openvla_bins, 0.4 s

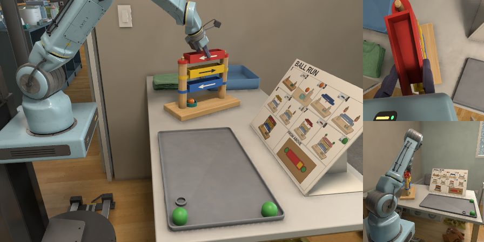R 106 -274 1117, 46 62 63, 54 37 -76, 49. Base. Camera 496, 0 -90 -44

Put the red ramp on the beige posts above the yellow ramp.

128 128 128 128 128 128 210 128 128 128
